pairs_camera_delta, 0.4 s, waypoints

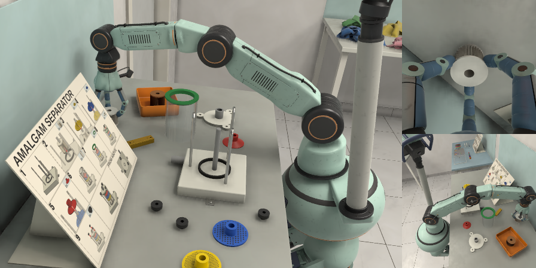R -309 -76 1345, -7 86 50, 31 50 -81, 48, tips 0 -32 146, 28 16 145, -27 16 146. Base. Camera 685, 7 -86 -51

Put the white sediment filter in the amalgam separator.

position x=+2 y=-26 z=-15 rotation rx=+0.4 ry=+0.2 rz=+0.5 grip=-15 thumb thumb_x=+0 thumb_y=+25 thumb_z=-11 index index_x=-32 index_y=-18 index_z=-17 middle middle_x=+31 middle_y=-19 middle_z=-18 | base forward=+0 left=+0 turn_left=+0.0
